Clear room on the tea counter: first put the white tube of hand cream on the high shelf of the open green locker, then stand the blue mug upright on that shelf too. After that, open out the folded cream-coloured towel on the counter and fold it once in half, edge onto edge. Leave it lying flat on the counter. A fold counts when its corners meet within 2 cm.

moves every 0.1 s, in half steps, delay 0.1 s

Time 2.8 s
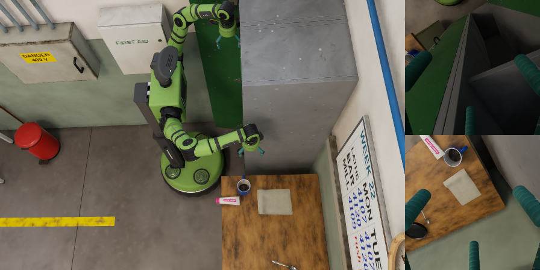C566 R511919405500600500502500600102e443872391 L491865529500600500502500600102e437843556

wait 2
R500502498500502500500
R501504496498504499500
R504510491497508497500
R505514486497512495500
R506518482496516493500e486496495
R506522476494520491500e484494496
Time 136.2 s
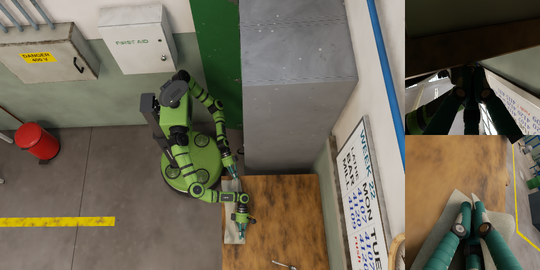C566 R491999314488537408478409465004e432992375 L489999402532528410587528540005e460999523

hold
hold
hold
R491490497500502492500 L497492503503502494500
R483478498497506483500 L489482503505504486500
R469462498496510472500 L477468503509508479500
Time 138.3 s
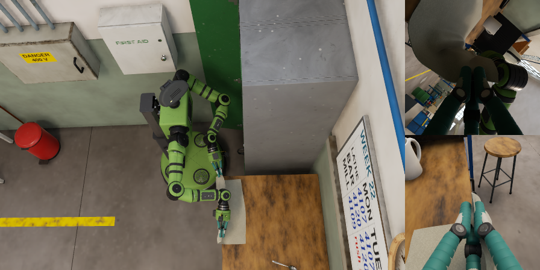C566 R465999315489537408410457493004e406967369 L465999403523530408590456508005e474999521

R438512502497510475500e459470508 L442510503
R438528502500504492500 L441526502501504496500
R449536501502498507500 L450538500499498507500
R463538501503496514500 L465538500498496514500
R480528501503496514500 L482528499
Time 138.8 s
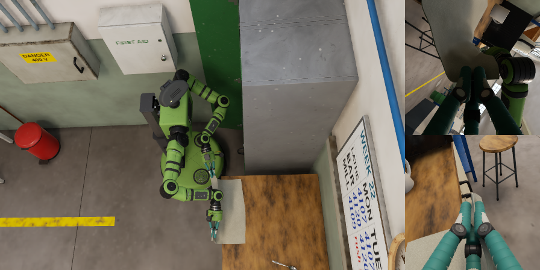C566 R453999315489537408404471500004e399961370 L454999403522530407584445502005e472999518

L492516500
hold
hold
hold
hold
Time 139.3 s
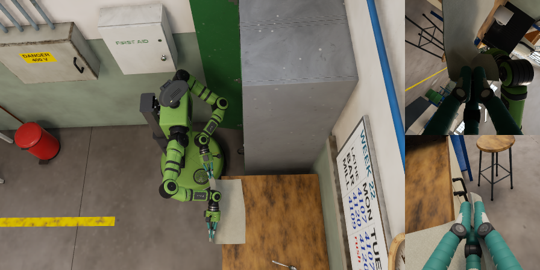C566 R451999315488537408406465498004e399961370 L451999403522531407586449503005e470999518

R508502500500496506500 L506502500499498507500
R514506500500492514500 L514504500496494516500
R524510501503488525500 L523508499495490526500
R531514499505486532500 L530512498492488531500
R538516500505484538500 L534516499492486537500
R542516499505484541500 L538516498491486538500e489528514
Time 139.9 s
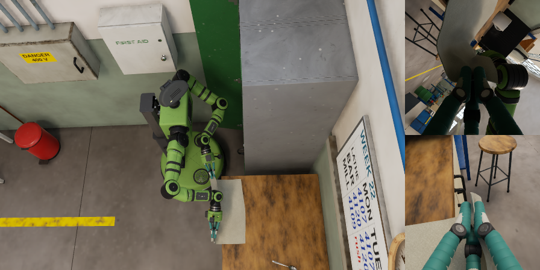C566 R454999315489537408412454492004e401963370 L455999402522531407592461509005e469999519

R545518499507482542500 L540516499491486538500e489526514
R548518499505482544500 L542516499490484537500e488526513
R548520499505482544500 L547518500490484537500
R552520500505482544500 L550520500490484537500
R555520500505482544500 L554520499488482536500
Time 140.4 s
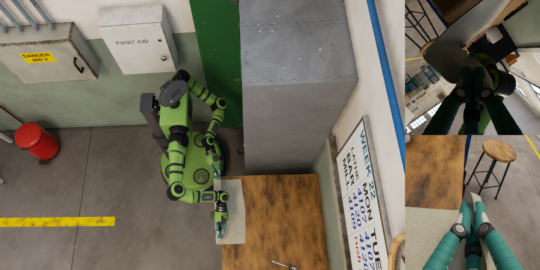C566 R463999315489537408430431481004e407969369 L463999402523531408597486520005e466999522

R559520498507482542500 L554522499490482534500
R562522498505482541500 L557522499488482533500
R562522498505482541500 L559522498490484531500
R566524500504482542500 L562526498488484530500
R569526500504482542500 L566526500489484529500
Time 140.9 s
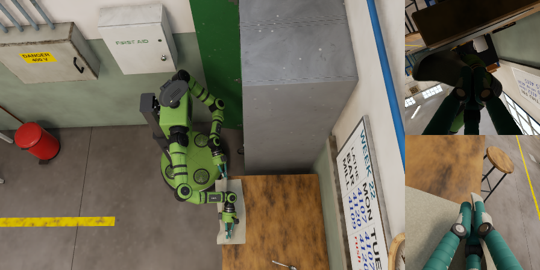C566 R474999315489538408454416471004e416979369 L473999402527530408595509531005e463999523

R574528498505482541500 L565528501489484526500
R571526498505482538500 L565526501489486523500
R564522497505486532500 L557522501491488519500
R552518497502488527500 L548518502493492516500
R534512496502492518500 L531512502496494510500
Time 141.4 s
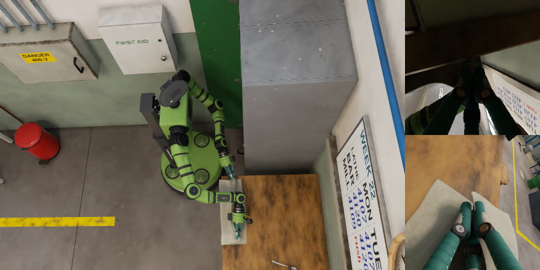C566 R488999314488538408480409465004e427990373 L485999402531528409589527538005e461999523

R518506498
hold
hold
hold
hold
hold
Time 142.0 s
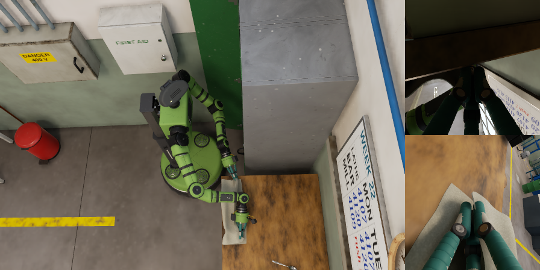C566 R491999314489537408487408464004e431993375 L488999402531528409587530539005e460999523

hold
R498502496 L501500499506498506500
R498504496503498500500 L503502494513494512500
R498506493 L504504493516494515500
R498508493 L503506491516494515500
R497508494503500500500 L503508494512494511500
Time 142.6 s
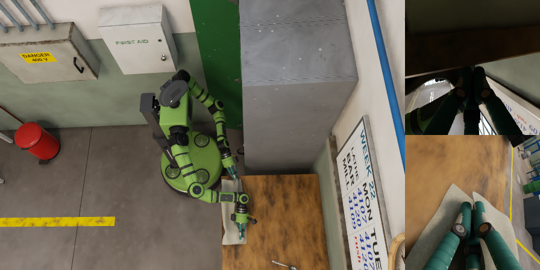C566 R491999314489538408487408463004e431993375 L489999401531534411584533543005e461999521

L500508497
R500508500 L500508500
R500506500 L500508500501500501500
R500508500 L500510500
R501508499 L500512500
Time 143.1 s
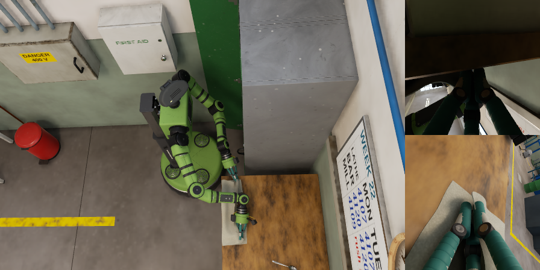C566 R491999314489539409487408462004e431993375 L489999400532538413582534545005e462999519

R503510497 L503514500
R506512497 L506512500
R510510498 L511512500
R516510498 L518512498
R521508498 L525512499
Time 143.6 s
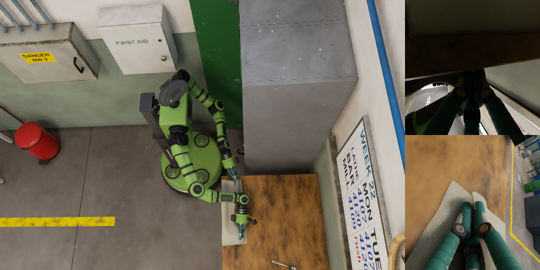C566 R491999314489538408486408463004e432994375 L489999400531538413583535544005e462999519

R524508498 L530512501
R521508498 L530512501
R518508498 L527512501
hold
hold
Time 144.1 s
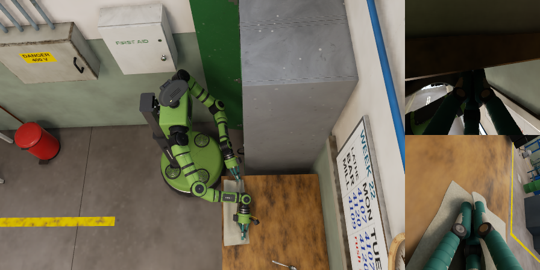C566 R494999314489538408486408463004e435995377 L493999400531538413583535544005e463999518

hold
hold
R506504497503498500510 L507506501503498500510
R506500497503498500520 L506502503503498500519
R503504497500500500500 L503502497500500500500
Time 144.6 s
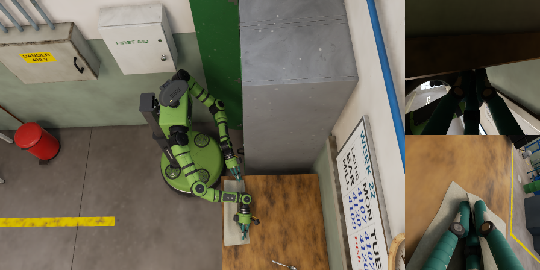C566 R495999314489538408486408463014e436995377 L494999400531538413583535545015e464999518

hold
hold
hold
hold
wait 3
Le507492501
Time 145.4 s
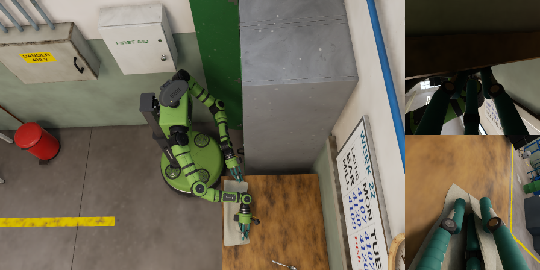C566 R495999314489538408486408464023e436995377 L494999400531537413583535544022e463999518

Le517480502
Le527468504
Le531460502
Le528462502
hold
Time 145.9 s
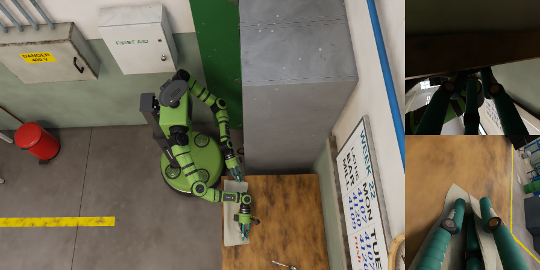C566 R495999314489538408486408464023e436995377 L494999400531537413583535544022e467999519

hold
hold
hold
hold
R500502497 L501500499
R501496499501500501500 L501494499501498501500
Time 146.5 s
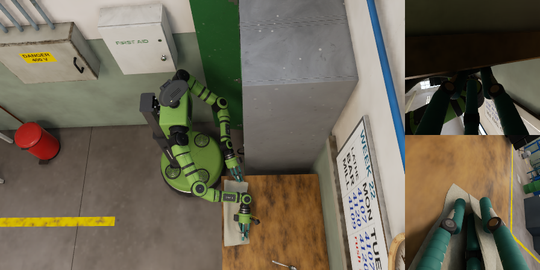C566 R495999314489538408486408464023e436995377 L494999400531537413583535544022e469999519

R503492497504500501500 L500490503500496500500
R508488497 L499488507499492499500
R518490495 L498490514496490499500
R527492495501502499500 L496492521496488499500
R537496493 L498494526497486500500
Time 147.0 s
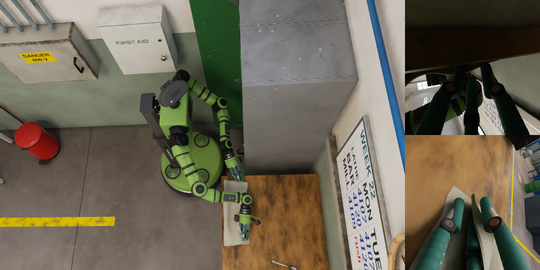C566 R496999313489540409487408462024e436995377 L494999401534537414581535547024e468999520

R541498495501502496500 L498496528499486499500
R541498495503502494500 L498496531499484499500
R540492496503502491503 L494492536497486497507
R538482498505504486500 L486486544498486496500
R535470500508506477504 L477478553500486494514
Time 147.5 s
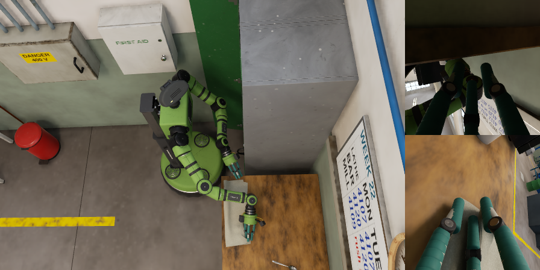C566 R503999312488541410484409461025e444996381 L493999406542535416577535554025e466999524

R531456502511508471500 L468472557500488492500e495524537
R523446502513510466500 L459468560503490489513
R513444504515512461500 L454470563504494487500
R503446506516512460505 L448472566505498486517
R496452510517514461500 L447476571508500486500
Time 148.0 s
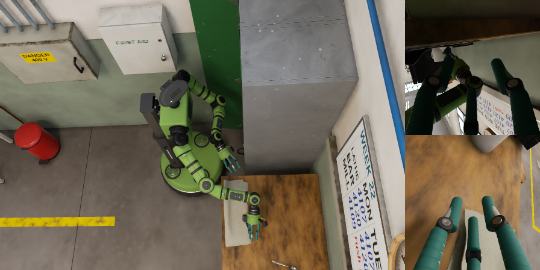C566 R509999312491549413466417456029e447993382 L487999417550533420575531559052e465999531

R490454510519514463500 L441476574508502486519
R485456513520514461500 L440478575508504486500e506506549
R476458513522514463504 L436480577508504483519e507504548
R468464516522514463500 L436482577509506481500
R461468518523514467500 L435486574511506483511
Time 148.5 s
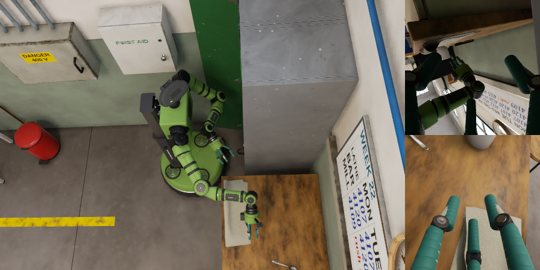C566 R507999314498561421442435451038e441988377 L476999431552532421578520560091e465999541

R461474518522512471500 L444488562509506484500
R466480515518510478500 L453492549508504488500
R478488509511506486500 L470496532
L485500516504502496500
R496498502
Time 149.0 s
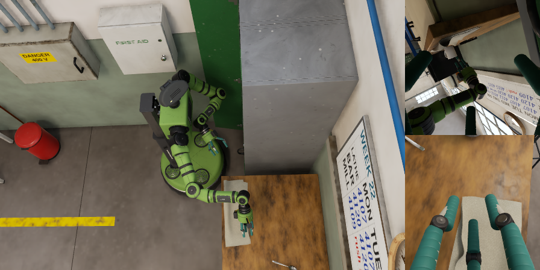C566 R500999317505570429428453449038e430984372 L466999443553531421581509558102e465999547

hold
hold
hold
R498500523503494500500
R497500547504488498500
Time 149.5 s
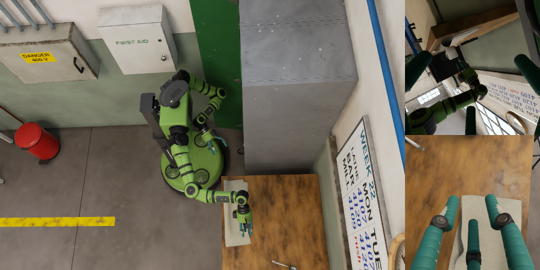C566 R500999318505571430427455449038e429983372 L465999444553532421581508558102e465999547

R495500584508478497500
R493500615511470497500
R491502640514464497500
R493504656516460498497
R494506663517458500500
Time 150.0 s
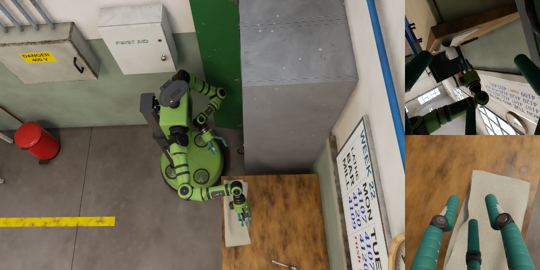C566 R499999336518574436436459435038e420979370 L465999443553532421581508558102e465999547

R497508666518458501500
R499514664520458502500
R500522663518458504500
R503536660517458505500
R506550657516458507500
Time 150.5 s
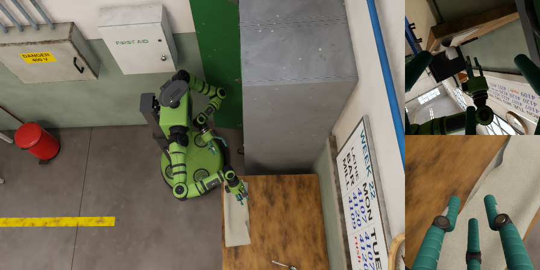C566 R498999367533581451457467416035e414974369 L465999444553532421581508558102e465999547

R508560646516460507500
R509564633513464507500 L500500500
R508556607511470505500
R506544580507478504500
R503528549506486503500
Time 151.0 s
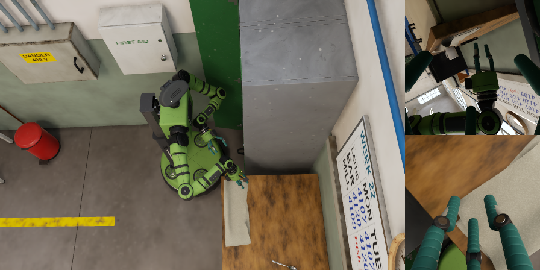C566 R500999392540586467479473406035e420980370 L465999444553532421581508558102e465999547

hold
R502506510
hold
hold
hold
hold
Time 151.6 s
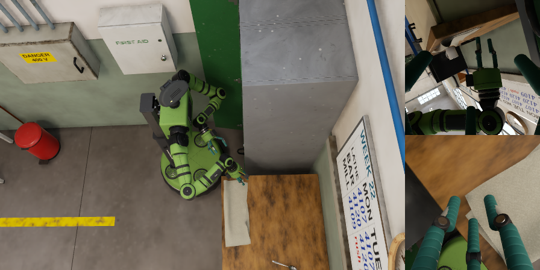C566 R500999397540587471484475405035e422983370 L465999443553532421581508558102e465999547

R507508501
R513518501
R513526501
R508526500
R503520500
R500514500
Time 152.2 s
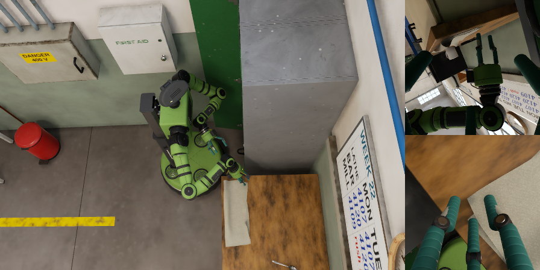C566 R502999397540587471484475405035e424985371 L465999444553532421581508558102e465999547

R500510500
hold
R500506500
R500506500
R503506500
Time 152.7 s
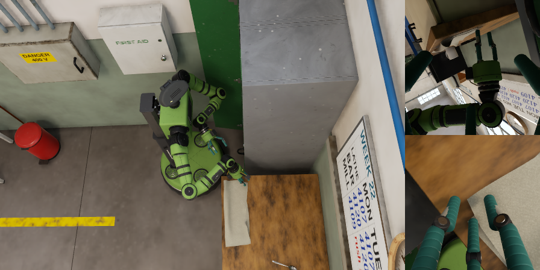C566 R502999397540587471484475405035e424986371 L465999444553532421581508558102e465999547

R507506498
R513506498
R516506498
R518506498
R521506498
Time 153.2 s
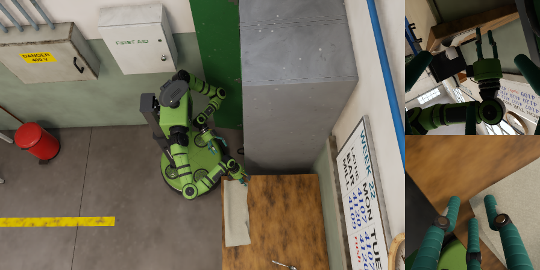C566 R503999397540587471484475405035e425987371 L465999444553532421581508558102e465999547

R523506497
R521506495
hold
R511506497
hold
